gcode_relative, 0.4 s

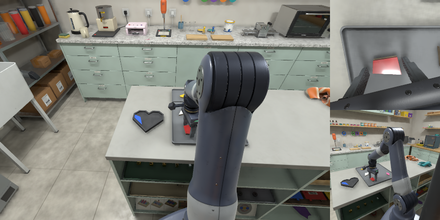R 450 -152 24, 0 0 -100, 100 -9 0, 73. Base. Head -20 42. Camera 20 124 591, 70 -26 -67, -34 -94 0

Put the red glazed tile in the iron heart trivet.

G91 G1 X-0.4 Y-0.3 Z-0.3 A-0.1 B0.1 C0.1 S45.6
